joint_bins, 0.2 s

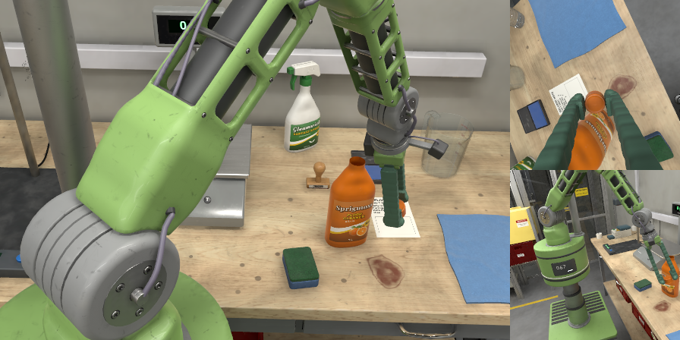R joints -47 44 105 0 11 -115, 522 486 173, 24 26 -94, -27 -91 -32, 38. Torso joints 222. Camera 237 -409 950, -1 79 -61, 100 2 1

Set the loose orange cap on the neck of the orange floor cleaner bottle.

125 111 129 131 143 92 51 128
